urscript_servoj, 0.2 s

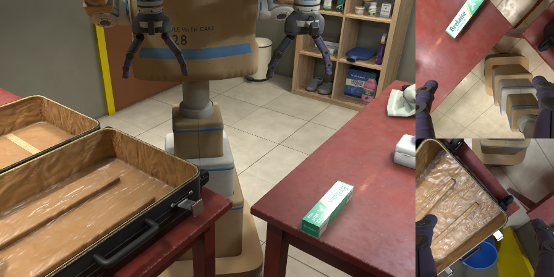R joints 136 5 -109 82 -83 45 72, 392 -121 344, 0 0 -100, 0 100 0, 126, tips 0 -74 146, 0 74 147. L joints 137 15 -124 77 -83 47 -129, 435 236 343, 0 0 -100, 0 -100 0, 126, tips 0 75 146, 0 -74 147. Torso joints 467. Camera 1359 -72 689, -87 7 -49, 9 100 -1
servoj([2.3676, 0.0910, -1.9104, 1.4303, -1.4557, 0.7866, 1.2492]) # right
rq_move(0) # right
set_thumb([0.000, -0.074, 0.146]) # right
set_index([0.000, 0.074, 0.147]) # right
servoj([2.3969, 0.2632, -2.1704, 1.3458, -1.4506, 0.8124, -2.2473]) # left
rq_move(0) # left
set_thumb([0.000, 0.075, 0.146]) # left
set_index([0.000, -0.074, 0.147]) # left
set_torso([0.467])

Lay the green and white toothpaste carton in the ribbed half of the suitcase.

servoj([2.3810, 0.0918, -1.9045, 1.4356, -1.4586, 0.7898, 1.2544]) # right
servoj([2.4123, 0.2683, -2.1688, 1.3548, -1.4526, 0.8150, -2.2452]) # left
set_torso([0.442])
